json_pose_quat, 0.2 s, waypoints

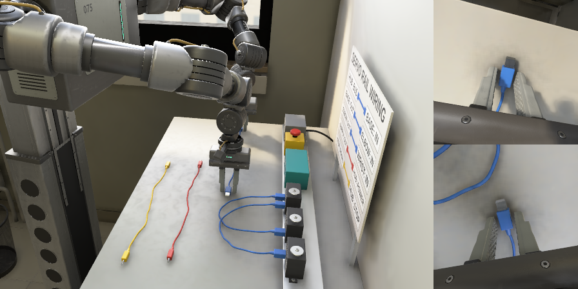R 439 47 14, 2 -14 -99, -99 -14 0, 25. L 383 428 14, -2 14 -99, 99 14 0, 25. Base. Camera 656 -846 681, -24 84 -50, 96 28 1
{"right": {"position": [0.439, 0.047, 0.014], "rotation": [0.045, 0.753, -0.655, 0.052], "gripper": 0.025}, "left": {"position": [0.383, 0.428, 0.014], "rotation": [0.054, -0.653, -0.754, -0.047], "gripper": 0.025}, "base": [0.000, 0.000, 0.000]}

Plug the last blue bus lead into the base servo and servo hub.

{"right": {"rotation": [0.045, 0.751, -0.657, 0.052]}, "left": {"position": [0.383, 0.429, 0.014], "rotation": [0.052, -0.653, -0.754, -0.046]}}
